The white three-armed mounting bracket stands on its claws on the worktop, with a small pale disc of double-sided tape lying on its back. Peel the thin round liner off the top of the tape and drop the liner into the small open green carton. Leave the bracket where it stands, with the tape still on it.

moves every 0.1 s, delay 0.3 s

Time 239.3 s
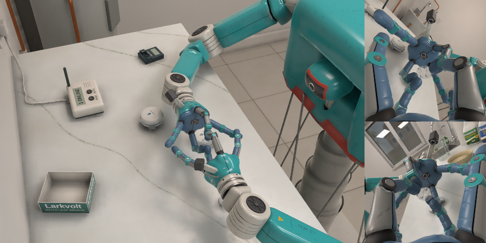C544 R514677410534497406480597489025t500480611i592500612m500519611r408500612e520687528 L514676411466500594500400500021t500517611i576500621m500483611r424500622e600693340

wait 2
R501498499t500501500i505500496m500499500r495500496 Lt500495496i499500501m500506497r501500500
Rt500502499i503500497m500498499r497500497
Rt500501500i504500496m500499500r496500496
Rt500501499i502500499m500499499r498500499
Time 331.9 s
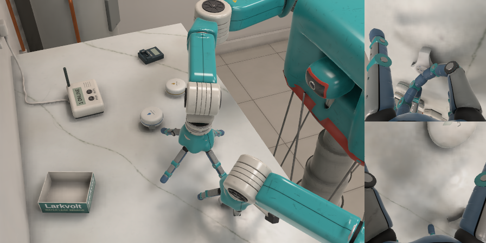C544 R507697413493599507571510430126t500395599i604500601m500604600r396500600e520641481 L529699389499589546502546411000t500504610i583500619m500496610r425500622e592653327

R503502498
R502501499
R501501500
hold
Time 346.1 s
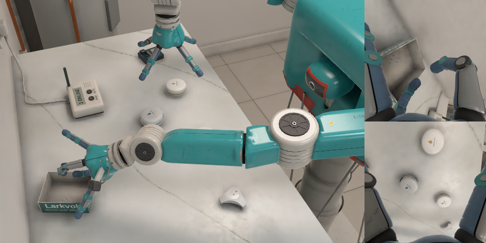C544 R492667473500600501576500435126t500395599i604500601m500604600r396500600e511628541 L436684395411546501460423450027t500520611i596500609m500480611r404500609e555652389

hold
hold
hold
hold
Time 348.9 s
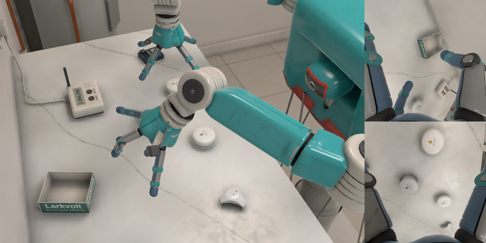C544 R492667473500600501576500435126t500395599i604500601m500604600r396500600e511628541 L476657386437577500433445450070t500541622i596500609m500458622r404500609e570628348

hold
hold
hold
hold
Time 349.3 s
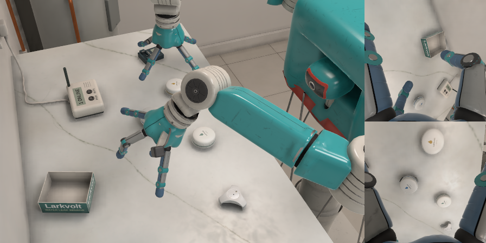C544 R492667473500600501576500435126t500395599i604500601m500604600r396500600e511628541 L478657386438579500432447450070t500542622i596500609m500458622r404500609e571628347

hold
hold
hold
hold
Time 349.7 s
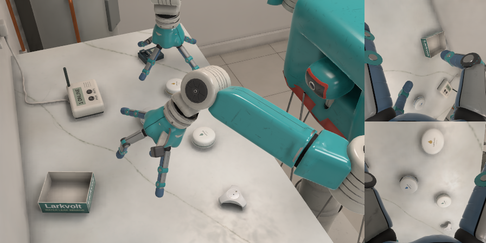C544 R492667473500600501576500435126t500395599i604500601m500604600r396500600e511628541 L478657386438579500432447450070t500542622i596500609m500458622r404500609e571628347

hold
hold
hold
hold
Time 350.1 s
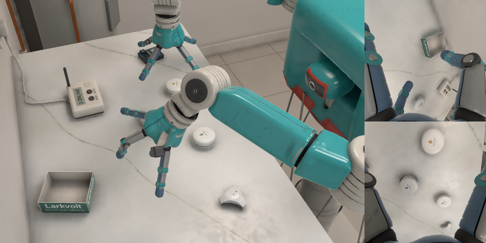C544 R492667473500600501576500435126t500395599i604500601m500604600r396500600e511628541 L478657386438579500432447450070t500542622i596500609m500458622r404500609e571628347

done
